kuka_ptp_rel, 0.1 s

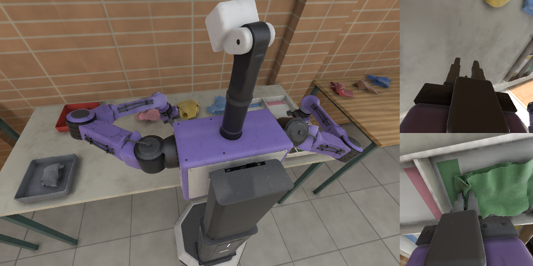R joints 138 118 38 98 -79 -103 113, 331 -594 822, 1 0 -100, -100 1 -1, 12. L joints 94 58 72 118 -63 -64 71, 430 119 902, 0 -42 -91, -2 -91 42, 30. Torso joints 755. Base. Camera -283 189 1667, 63 -17 -76, -23 -97 3

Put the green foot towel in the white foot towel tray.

R: PTP_REL {A1 0.08, A2 -0.11, A3 -0.15, A4 -0.17, A5 0.02, A6 0.12, A7 -0.10}
R: GRIP(46.2)
L: PTP_REL {A1 -0.01, A2 -0.13, A3 0.00, A4 -0.10, A5 0.02, A6 -0.01, A7 0.04}
